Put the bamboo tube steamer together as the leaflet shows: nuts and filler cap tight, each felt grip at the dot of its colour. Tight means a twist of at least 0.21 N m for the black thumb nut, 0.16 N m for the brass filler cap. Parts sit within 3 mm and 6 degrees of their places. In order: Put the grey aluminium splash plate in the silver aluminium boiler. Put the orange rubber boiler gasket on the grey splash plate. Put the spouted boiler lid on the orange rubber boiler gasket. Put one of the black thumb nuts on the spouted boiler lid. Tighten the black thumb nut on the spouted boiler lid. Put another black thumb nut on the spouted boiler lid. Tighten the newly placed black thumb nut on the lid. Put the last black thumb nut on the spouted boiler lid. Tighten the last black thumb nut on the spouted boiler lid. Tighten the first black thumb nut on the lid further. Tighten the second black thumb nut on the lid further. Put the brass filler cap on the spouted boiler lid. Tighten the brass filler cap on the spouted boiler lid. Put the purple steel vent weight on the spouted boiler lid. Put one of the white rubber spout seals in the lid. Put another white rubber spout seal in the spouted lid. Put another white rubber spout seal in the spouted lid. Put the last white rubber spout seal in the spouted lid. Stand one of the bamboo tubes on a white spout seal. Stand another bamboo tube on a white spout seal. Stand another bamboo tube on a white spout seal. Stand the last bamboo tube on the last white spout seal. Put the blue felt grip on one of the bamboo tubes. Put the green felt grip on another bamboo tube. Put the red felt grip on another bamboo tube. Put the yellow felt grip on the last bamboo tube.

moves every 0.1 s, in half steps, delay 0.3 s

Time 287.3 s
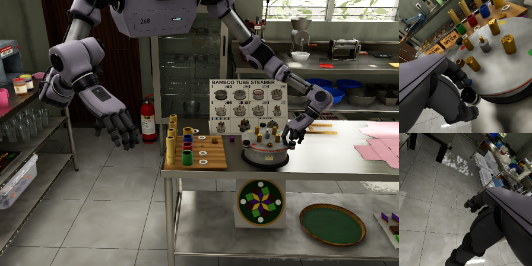C525 R446598452500600500589500455096t515488623i526605624m505606625r484606622l460602603e384591519 L603672594500600500598500518045t516483624i523423626m505423625r489460566l473463559e565586623

L503496499500496500500
L501498498500464500500
L500500500500424500500
L500500504500400500500
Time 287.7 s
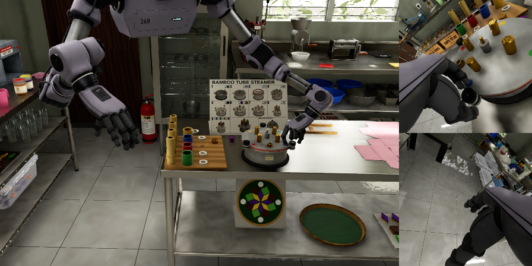C525 R446598452500600500589500455096t515488623i526605624m505606625r484606622l460602603e384591519 L603672594500600500598500519045t516483624i523423626m505423625r489460566l473463559e565585624

L499498502500394500500
L498500499498390499500
L500500500498392499500
L499500502497402501500
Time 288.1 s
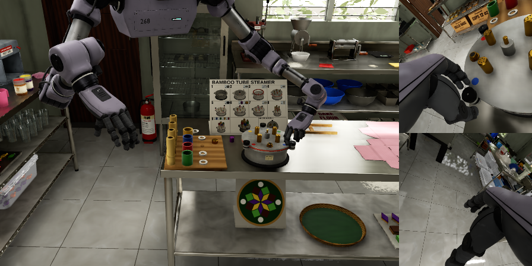C525 R446598452500600500589500455096t515488623i526605624m505606625r484606622l460602603e384591519 L603672594501600501574499567045t516483624i523423626m505423625r489460566l473463559e564582637

L497500501496416498500
L498500499496422498500
L498500499498428499500
L499500497498430499500
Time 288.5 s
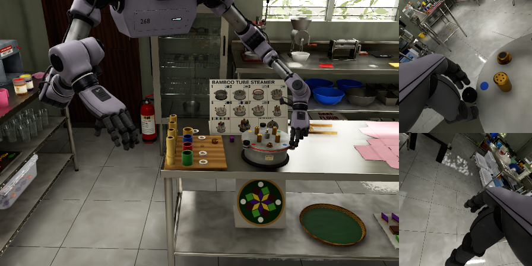C525 R446598452500600500589500455096t515488623i526605624m505606625r484606622l460602603e384591519 L603672594500600502511498599045t516483624i523423626m505423625r489460566l473463559e561574656

L499500497497434496500
L498500499497434496500
L496500498499432497500
L499500497499430497500
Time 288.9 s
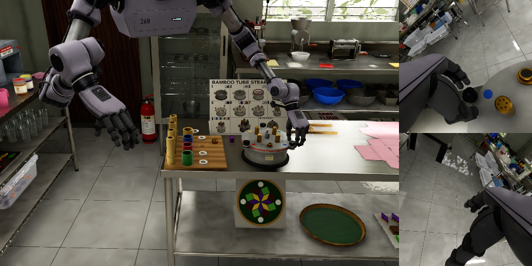C525 R445598452500600500589500455096t515488623i526605624m505606625r484606622l460602603e384591519 L603672594499600501456499590045t516483624i523423626m505423625r489460566l473463559e548577664

L499502497499422497500
L500502500501406498500
L498490499501420498500
L500470496499456497500
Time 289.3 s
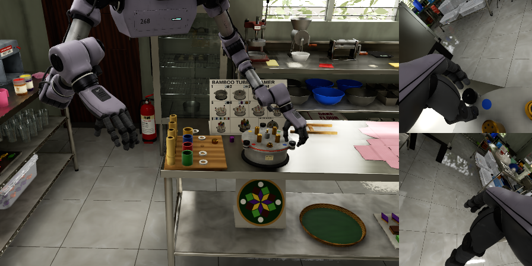C525 R445598452500600500589500455096t515488623i526605624m505606625r484606622l460602603e384591519 L603672594500600500422499563045t516483624i523423626m505423625r489460566l473463559e539583663

L502450501
L501434503
L499424502
L500416500
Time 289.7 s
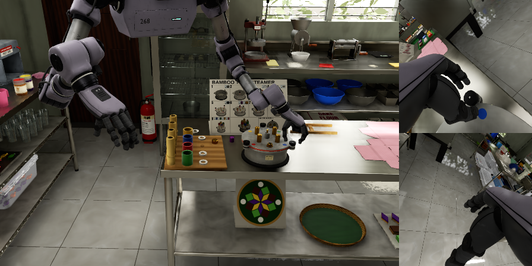C525 R445598452500600500589500455096t515488623i526605624m505606625r484606622l460602603e384591519 L603668594500600500403500523045t516483624i523423626m505423625r489460566l473463559e533589659

L502436501
L500468500
L498492499
hold
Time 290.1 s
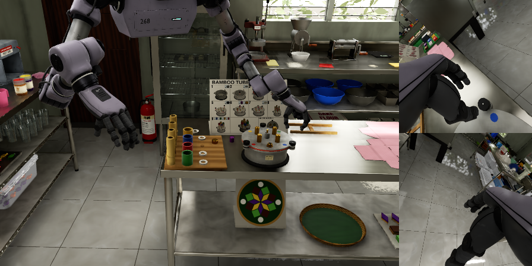C525 R446598452500600500589500455096t515488623i526605624m505606625r484606622l460602603e384591519 L603651594501600500403501523045t516483624i523423626m505423625r489460566l473463559e543575669

hold
B499499504
B497497516
B495494534
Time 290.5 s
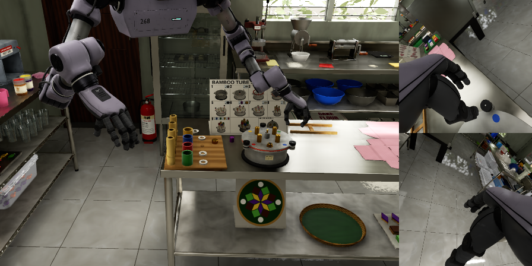C525 R446598452500600500589500455096t515488623i526605624m505606625r484606622l460602603e384591519 L603650594500600500403500523045t516483624i523423626m505423625r489460566l473463559e544574670

B493490551
B491488562
B490487567
B489487569
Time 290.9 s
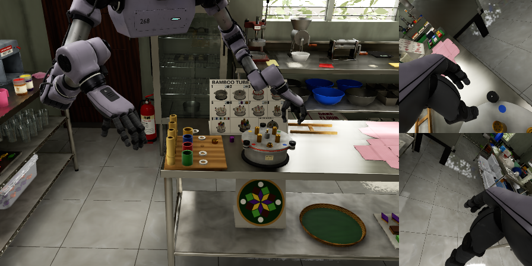C525 R455598452500600500593500463096t515488623i526605624m505606625r484606622l460602603e388591513 L599650607500600500401500514045t516483624i523423626m505423625r489460566l473463559e535574678

B490488562
B492490552
B495493537
B498497518
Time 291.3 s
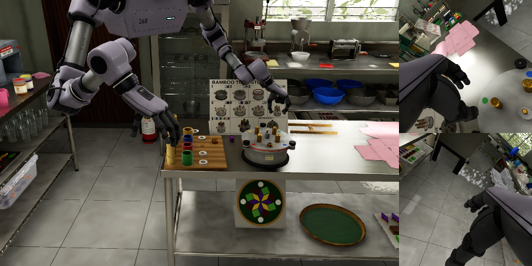C525 R473598455500600500598500480096t515488623i526605624m505606625r484606622l460602603e396591505 L589650632500600500400500497045t516483624i523423626m505423625r489460566l473463559e516574689

hold
hold
hold
hold
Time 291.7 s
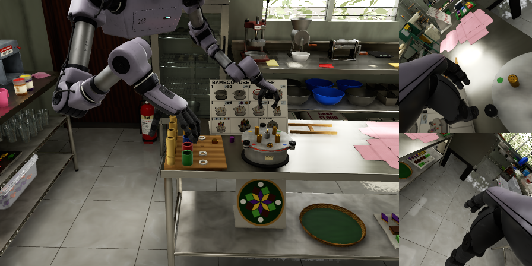C525 R483598457500600500599500489096t515488623i526605624m505606625r484606622l460602603e403591499 L582650645500600500401500488045t516483624i523423626m505423625r489460566l473463559e501574696

hold
L498512499500486500500
L495524497500470500500
L492530494500462500500
L493526496500464500500
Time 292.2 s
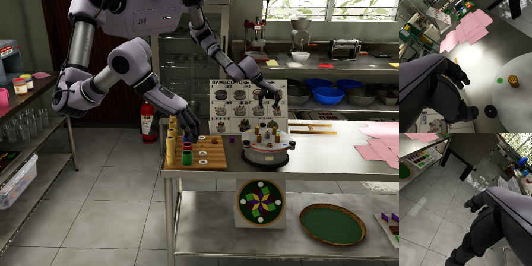C525 R483598457500600500599500489096t515488623i526605624m505606625r484606622l460602603e403591499 L582650645500600500401500488045t516483624i523423626m505423625r489460566l473463559e501574696

L495522497500464500500
L495522497500464500500
L494522495500464500500
L493522496502464501500
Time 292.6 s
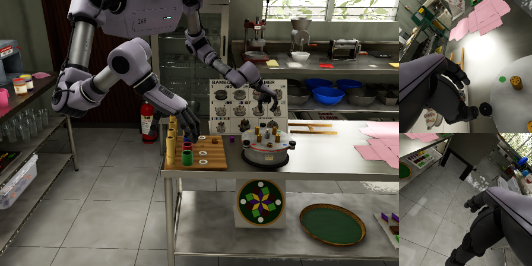C525 R483598457500600500599500489096t515488623i526605624m505606625r484606622l460602603e403591499 L581655644500600500407500463045t516483624i523423626m505423625r489460566l473463559e495587683

L495522497502464501500
L495522497500464500500
L496522500501462498500
L495524497500462500500
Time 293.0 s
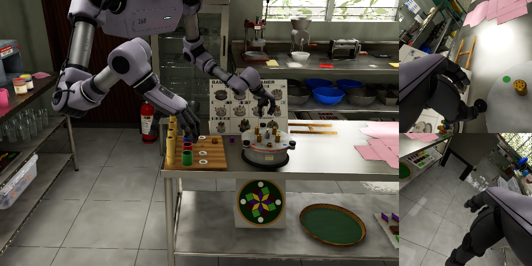C525 R483598457500600500599500489096t515488623i526605624m505606625r484606622l460602603e403591499 L579660643500600500420500439045t516483624i523423626m505423625r489460566l473463559e493595673

L497528496500468500500
L498532499502472501500
L499538502502482501500
L502534501
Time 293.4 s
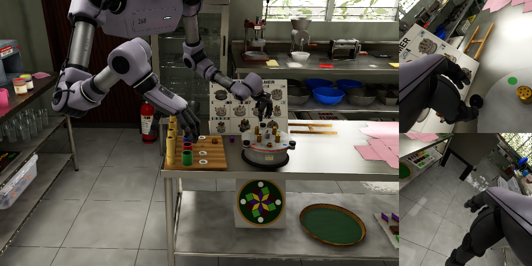C525 R483598457500600500599500489096t515488623i526605624m505606625r484606622l460602603e403591499 L579665643500600499439499421045t516483624i523423626m505423625r489460566l473463559e494599664

L501522503
hold
L500500500
hold
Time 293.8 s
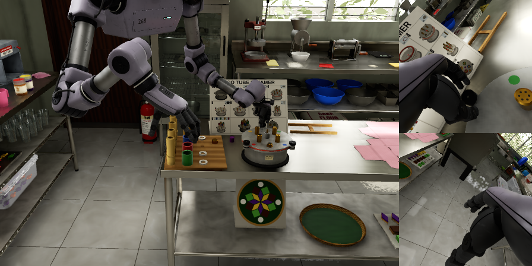C525 R483598457500600500599500489096t515488623i526605624m505606625r484606622l460602603e403591499 L579672643500600500448500415045t516483624i523423626m505423625r489460566l473463559e496601659

Lt499498500i500503499m500501500
L497500501500502500500t499495500i499506499m500505500
L496498500498504499500t500492500i499509500m500508500
L496498500498504499500t500490500i499510500m500510500
L499500502500506500500t500489500i499511500m500511500
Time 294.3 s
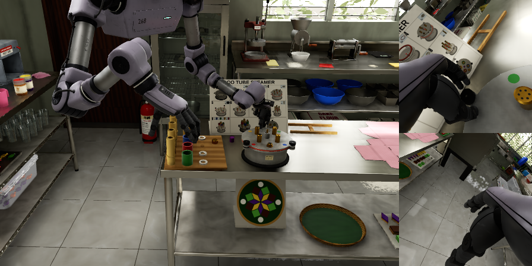C525 R483598457500600500599500489096t515488623i526605624m505606625r484606622l460602603e403591499 L578672643500600500447500415041t515481624i523426625m505425625r489460566l473463559e496601659

L500500500500506500500t500490500i500505500m500511500
L500500500500506500500t501496499i500502499m500500499
L498502499500506500500t502485495i499507497m500503497r500500498l500499498
L498502499500512500500t502479492i499511496m500506495r500500497l500500497
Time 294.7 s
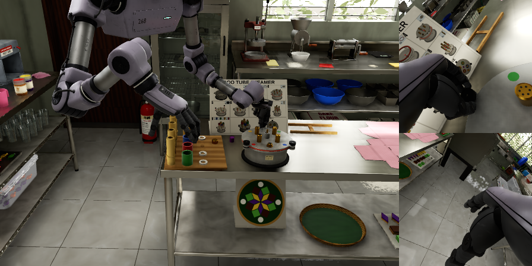C525 R483598457500600500599500489096t515488623i526605624m505606625r484606622l460602603e403591499 L578672643500600500444500417024t515474625i522435626m505436626r489460566l473463559e494600660

L500500500500538500500m500507497
L501500503500568500500t501480493i499514496m500509497r500500497l500500498
L501500503500586500500t502480494r500500497l500500498
L499498502500590500500t502477493i499515496m500510497l500500498
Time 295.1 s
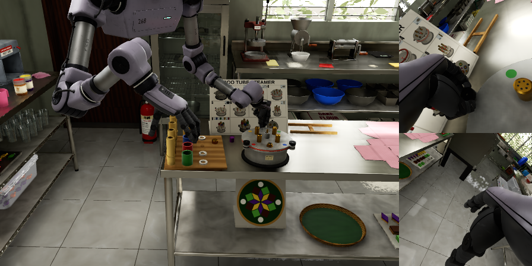C525 R483598457500600500599500489096t515488623i526605624m505606625r484606622l460602603e403591499 L578672643500600500434500425022t515471624i522434625m505435624r489460563l473463557e493600663

L500498500498590499500t503474491i499515496m500511496r500500497l500500498
L500498500498590499500t503471489i499517495m500513495l500499498
L500498500498590499500r500499497l500499498
L500498500498590499500l500499498
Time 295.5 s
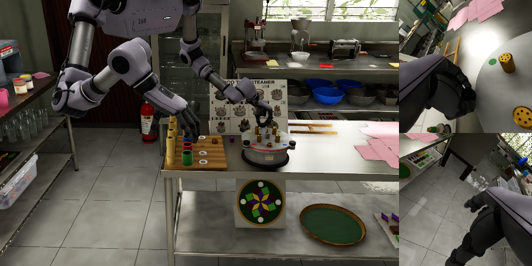C525 R483598457500600500599500489096t515488623i526605624m505606625r484606622l460602603e403591499 L578672643500600500402500479021t515471624i522435625m505436624r489460560l473462554e489592677

L500498500497582501500r500499498
L500498500499572502500
L502500501500568500500i499517494r500499499l500499499
L501500503500568500500
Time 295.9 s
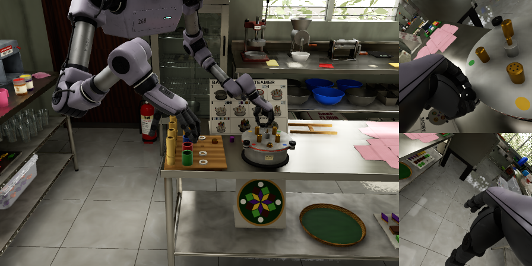C525 R483598457500600500599500489096t515488623i526605624m505606625r484606622l460602603e403591499 L578672643500600500408500540021t515471624i522435626m505436625r488459557l473461552e495583688

L499500502500568500500
L499500502501570503500
L499500502501570503500
L499500502501574503500
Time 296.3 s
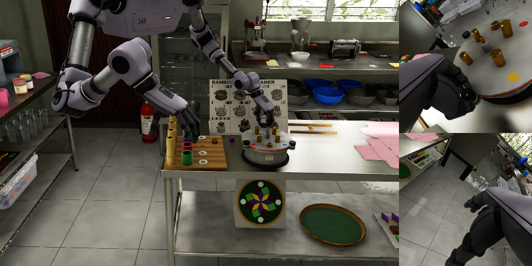C525 R483598457500600500599500489096t515488623i526605624m505606625r484606622l460602603e403591499 L578672643501600500438500578021t515471624i522435625m505436625r488458556l472460551e506576693

L498498499499580502500
L498498499499588502500
L498500499499592502500
L499500502501592503500
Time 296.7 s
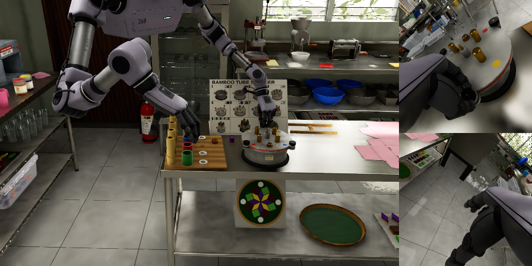C525 R483598457500600500599500489096t515488623i526605624m505606625r484606622l460602603e403591499 L578672643500600501478500597021t515471624i522435625m505436625r488458556l472460551e516572693

L497500501501590503500
L498500499502590501500
L497500501502590501500
L497500501504590502500
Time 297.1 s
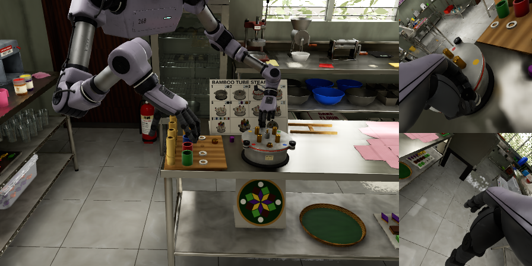C525 R483598457500600500599500489096t515488623i526605624m505606625r484606622l460602603e403591499 L578672643501600499548500588021t516472624i522435625m505436625r488458556l472460551e527580678

L497502501504592502500
L497502501504584502500t499470488m500510495r500499500l500499500
L498500504504562500500
L498500504504542500500
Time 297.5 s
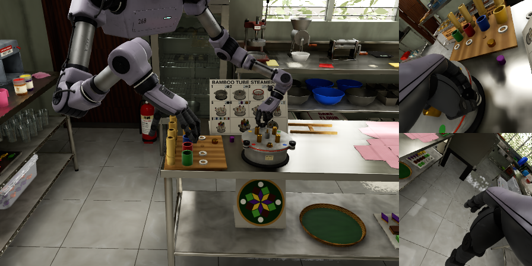C525 R483598457500600500599500489096t515488623i526605624m505606625r484606622l460602603e403591499 L578672643500600499591500541021t519472624i522435625m505438624r488458556l472460551e532587661

L499500502500494500500
Lt495471488m500511496
hold
hold
